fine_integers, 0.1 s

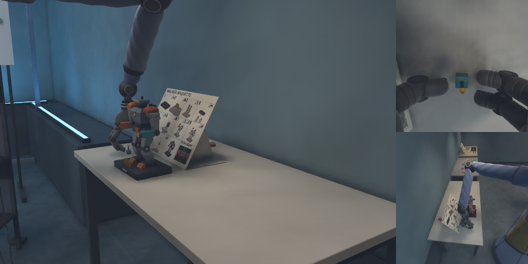R 406 -596 18, -2 3 -100, -55 83 4, 34, tips 0 -29 159, 15 27 160, -15 27 160. Base. Camera -1107 -1105 437, 97 13 -21, 13 -99 0
40635,-59591,1799,9011,-29995,-537,3373,0,-2892,15863,1517,2742,16034,-1517,2720,16020,0,0,0

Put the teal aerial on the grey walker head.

40511,-59527,724,9003,-29969,-558,3407,0,-2910,15871,1517,2768,16046,-1517,2746,16032,0,2,-2
